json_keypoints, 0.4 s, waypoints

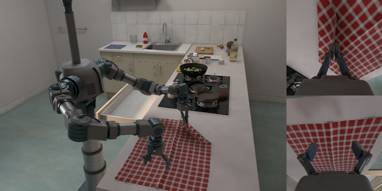R 553 -279 1010, 0 0 -100, -100 0 0, 96. L 606 195 993, 16 -9 -98, -70 -71 -5, 2. Base. Camera 823 -1125 1792, -32 85 -42, 94 34 -4
{"right": {"points": [552.5, -279.0, 1130.3, 610.7, -278.8, 1010.4, 494.7, -278.3, 1010.2]}, "left": {"points": [586.8, 205.8, 1111.0, 598.7, 186.9, 992.6, 614.0, 202.4, 993.6]}, "base": [0.0, 0.0, 0.000]}

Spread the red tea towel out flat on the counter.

{"right": {"points": [552.5, -278.8, 1130.3, 610.6, -278.8, 1010.4, 494.6, -278.3, 1010.2]}, "left": {"points": [624.1, 249.5, 1129.8, 652.3, 238.2, 1013.2, 667.0, 253.1, 1017.3]}, "base": [0.0, 0.1, 0.000]}
